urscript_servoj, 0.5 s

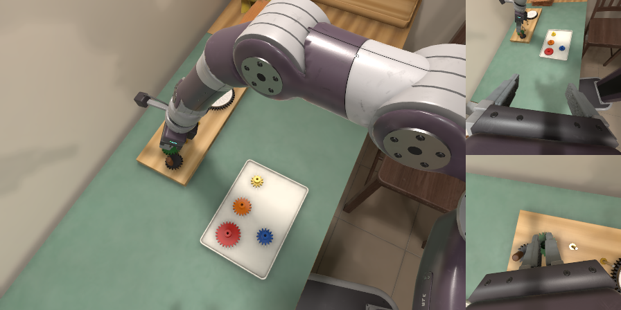R joints 22 87 -6 67 59 14 97, 619 -363 872, 45 4 -89, 10 -100 1, 14. L joints 15 47 -4 119 66 53 1, 430 122 1087, 7 -73 -68, -95 16 -27, 94. Torso joints 863. Base. Camera 349 -54 1542, 13 -41 -90, -98 -22 -5
servoj([0.3791, 1.5193, -0.1041, 1.1759, 1.0274, 0.2379, 1.6922]) # right
rq_move(217) # right
servoj([0.2687, 0.8194, -0.0669, 2.0808, 1.1472, 0.9164, 0.0116]) # left
rq_move(0) # left
set_torso([0.863])
set_base([0.000, 0.000, 0.0000])

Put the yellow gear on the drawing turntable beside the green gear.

servoj([0.3824, 1.5173, -0.1036, 1.1761, 1.0317, 0.2479, 1.6893]) # right
rq_move(177) # right
servoj([0.2692, 0.8181, -0.0666, 2.0824, 1.1475, 0.9161, 0.0103]) # left
set_base([0.000, 0.000, -0.0001])
